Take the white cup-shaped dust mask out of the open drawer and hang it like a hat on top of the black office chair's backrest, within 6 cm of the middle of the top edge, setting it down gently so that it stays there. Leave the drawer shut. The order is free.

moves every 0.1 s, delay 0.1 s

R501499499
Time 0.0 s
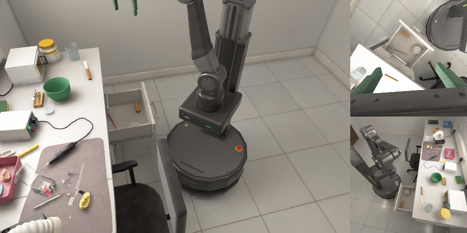C547 R443661577500600500586500449110e519609525

R501502498
R501507496500501500496
R500515493500502500500
R500524489500503500491
R500535484500504500500
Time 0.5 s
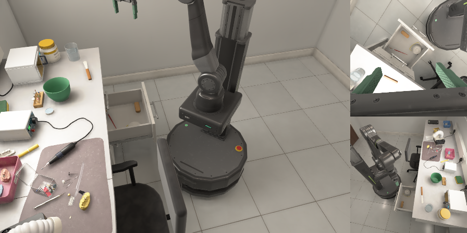C547 R443665576500600500585500447110e520608524

R500542479500505500487
R500546477500507500500
R501548476500508501495
R501550476500508501500
R500550476500509500496
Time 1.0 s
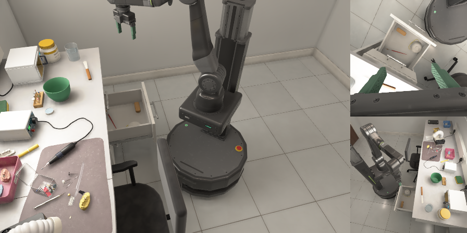C547 R443689565500600500578500438092e521607521

R500550477500510500500
R501549478500509500496
R501549478500508500500
R501551479500509500496
R502551480500509501500
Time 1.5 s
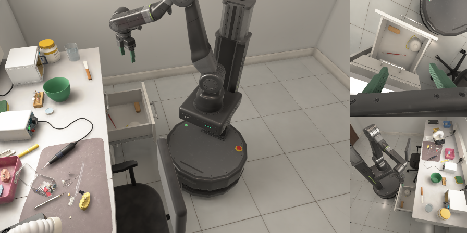C547 R443716553500600500567499426080e515609519

R503551480500509501495
R502551480500509500500
R500553480500510500495
R499553482500510500500
R500552484500510501495
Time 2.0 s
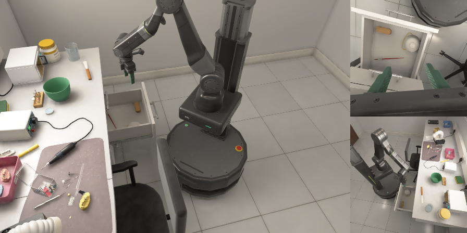C547 R443745543500600500552500415070e501616518

R500552486500511501500
R500552487500511500493
R500552489500511500500
R502553492500511501495
R502554496500509501500
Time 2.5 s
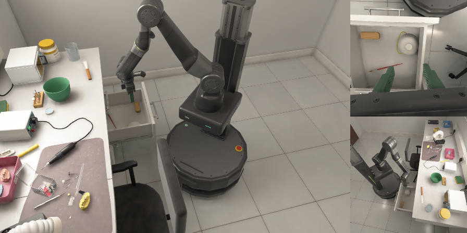C547 R443773536500600500534500406053e481630516

R500554500500507501500
R499554502500505500500
R499555501
R500554499
R500552498500500501500
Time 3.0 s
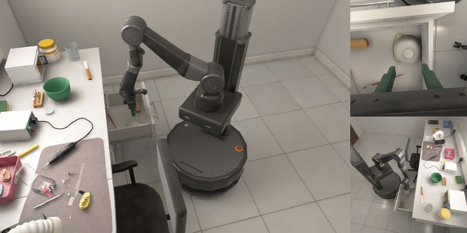C547 R442803536501600500525500403053e462653518

R501546499
R500540500
R499530501
R500519500
R501509500
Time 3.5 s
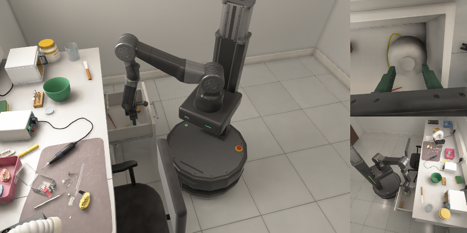C547 R442825535500600500525500403053e451674518

hold
hold
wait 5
R501499500500500500497
R500501500
R500503500
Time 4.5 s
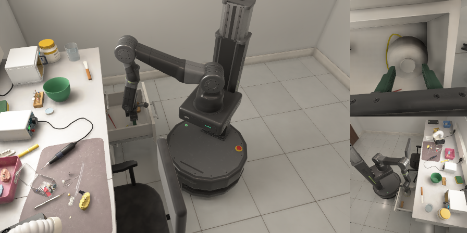C547 R442826535500600500525500403053e451677518

R501504500500500500497
R501504500
R501504500
R501504501
R501505501
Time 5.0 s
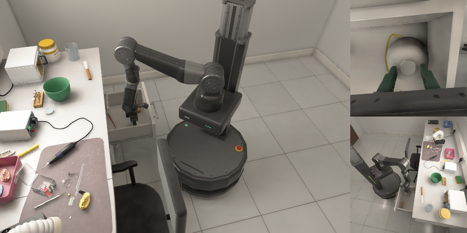C547 R442828535500600500525500403047e450679518

R501505500
R501503500
R500501500
R500502500
hold
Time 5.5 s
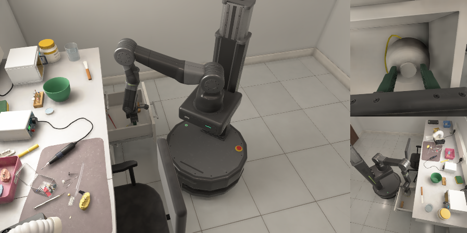C547 R443830536500600500525500403047e449681519

R500502500
R500502500
R500499500
hold
hold
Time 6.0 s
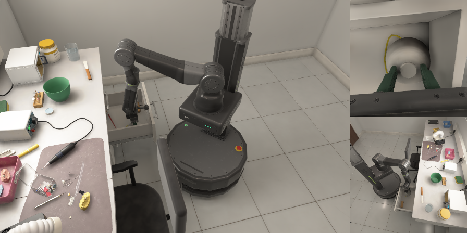C547 R442831536500600500525500403047e449682519

hold
hold
hold
R500500500500500500497
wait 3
R501499500500500500497
hold
R500500500500500501497
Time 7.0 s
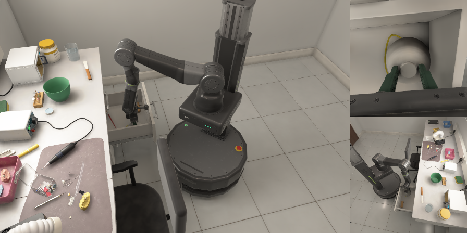C547 R442831536500600500525500403042e449681519

hold
R500500499500500500497
hold
R501500500500500500497
R501500500
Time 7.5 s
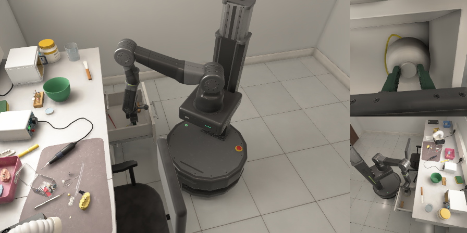C547 R442831536500600500525500403036e449681519

hold
hold
R500495502
R500489504
R499478508
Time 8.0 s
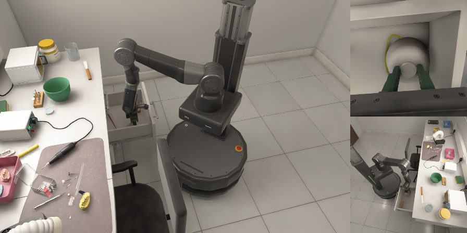C547 R442830536500600500525500403035e449681519

R499467512
R497454514
R496446513
R499442508
R502441503
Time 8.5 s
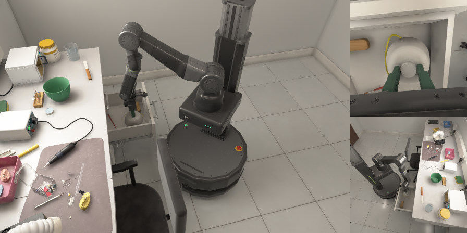C547 R441808542499600500525500403035e457663523

R505442495
R509445488
R514450479
R517454471
R518457465
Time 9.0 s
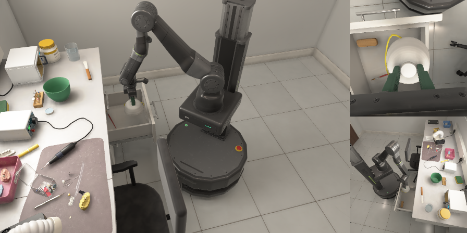C547 R445779536499600500525500403035e474637518

R518459463
R519461462
R520462461
R520462461
R519461461
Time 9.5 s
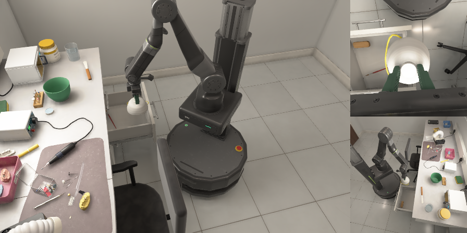C547 R455758516499600500525501403035e495619505

R520462461
R520462461
R521462461
R521461461
R521461462
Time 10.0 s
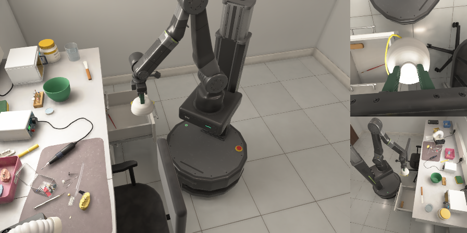C547 R466737496499600500525501403035e522607499

R520461463
R519463461
R519464459
R520466457
R519467455
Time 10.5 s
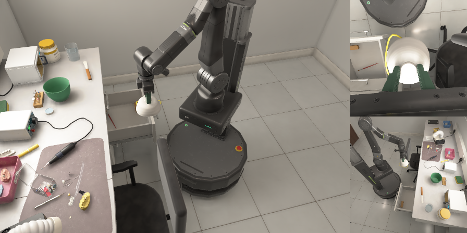C547 R476717475499600501525501403035e543603503

R519471451
R520474449
R519479447
R518483446
R517488445
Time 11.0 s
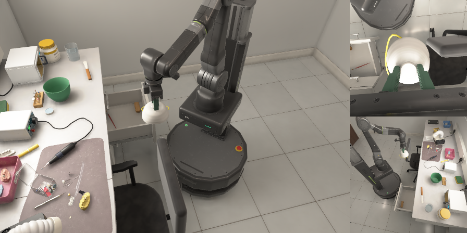C547 R487704449499600501525501403034e549602504

R517491444
R516496443
R515501442
R515505442
R516507442
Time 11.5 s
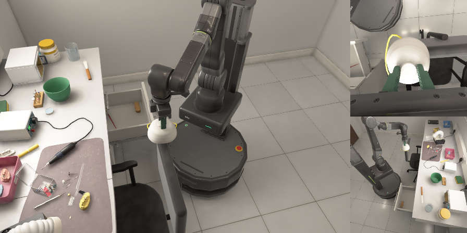C547 R495701420499600501525501403034e544604491

R515508443
R512508444
R510508450
R509507459
R507505472
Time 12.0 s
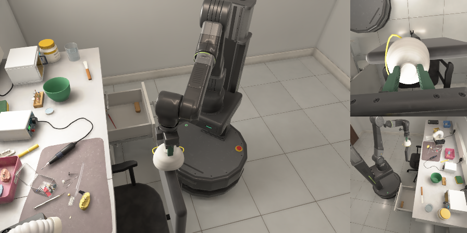C547 R502705392500600501525501403034e541610469

R504502484
R501500493
hold
R500500500
hold
hold
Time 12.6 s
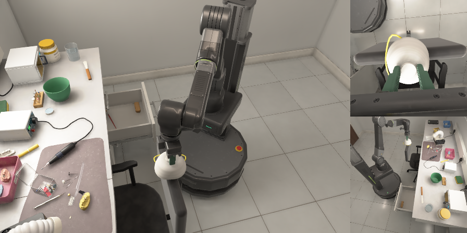C547 R503706385500600500525500403034e541613463

hold
hold
R500500502
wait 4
R500501501
R500503501
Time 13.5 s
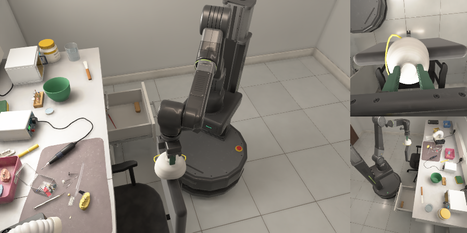C547 R503706385500600500525500403034e541613463

R500504500
R499504500
R499504500
R500504501
R500504501
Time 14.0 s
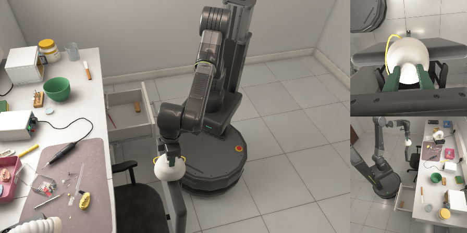C547 R503709385500600500525500403034e540614462

R500504500
R500504500
R500503501
R500502502
R500502501
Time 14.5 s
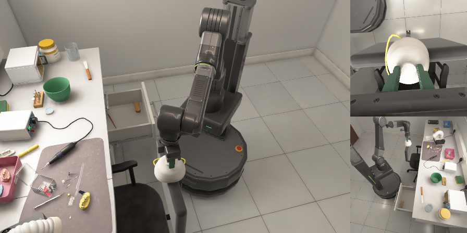C547 R503711385500600500525500403034e540614461

R500499501
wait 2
R500499501500500500497
R501499501500500500496
R501499501500500500508
R500500501500500500519
R500500501
hold
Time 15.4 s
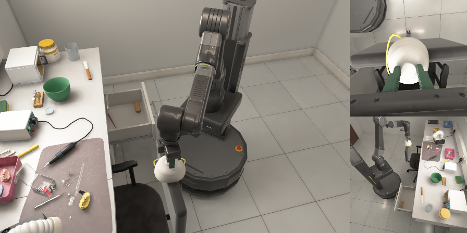C547 R503711385500600500525500403033e540614461

hold
hold
hold
R500492501
R500484502
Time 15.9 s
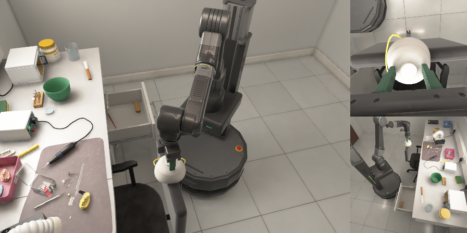C547 R503711385500600500525500403052e540614461

R497474509
R493470518499500501497
R485479532498500502500
R479493545498499502506
R476502551498499502505
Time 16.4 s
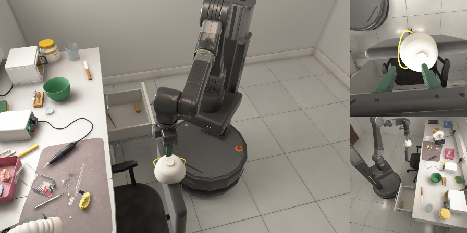C547 R498700395498600498525499403048e541610470

R476504552497499503505
R476507552497499504500
R476509552497499504500
R477511553497500504500
R479512554497500504496
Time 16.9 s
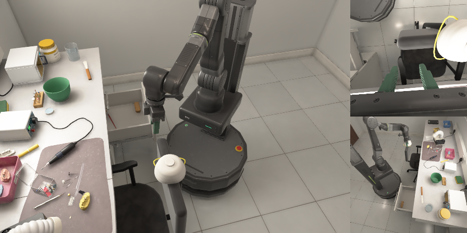C547 R485704422493599492527494404043e542605489

R480514554497499505500
R481516553497499505496
R483519551496499505500
R485521550496499505497
R487523549496499505500
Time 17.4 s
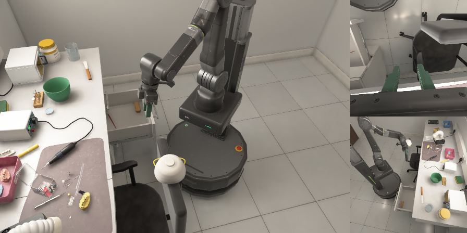C547 R476713450485598485529490405032e546602502

R489526549496499505497
R490529549496499506500
R491531548496499506500
R491532547496499505500
R491532546496499505496
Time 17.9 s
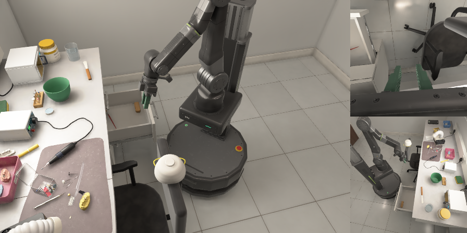C547 R470728476477594476533484407029e545602505

R491532547496499505500
R491533548496499505496
R492532548497500505500
R493531548497499505500
R494531546497498505500
